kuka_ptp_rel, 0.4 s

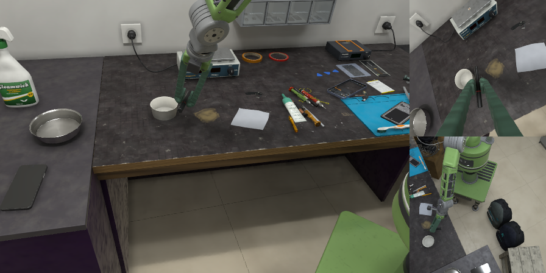R joints -4 60 86 -56 20 -55, 821 -37 106, 39 -26 -88, -89 -37 -28, 12. Torso joints 105. Camera 314 648 632, 42 -66 -62, -83 -56 4

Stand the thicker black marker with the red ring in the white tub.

PTP_REL {A1 0.47, A2 -1.91, A3 1.96, A4 -1.01, A5 -1.63, A6 2.60}
GRIP(6.9)
